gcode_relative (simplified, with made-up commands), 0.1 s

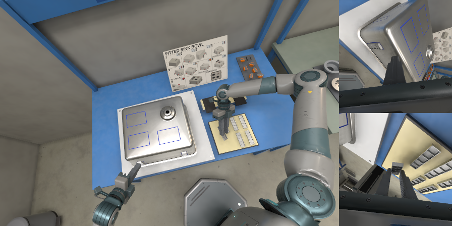R 376 -368 56, -50 39 -78, -20 -92 -33, 25. L 542 115 204, 39 -59 -71, 39 -59 71, 0. Base. Camera 311 -39 1018, 37 -17 -91, -67 -73 -13

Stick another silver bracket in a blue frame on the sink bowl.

T1 G91 G1 X14.2 Y1.8 Z5.6 A1.2 B-4.8 C3.5 S0.0
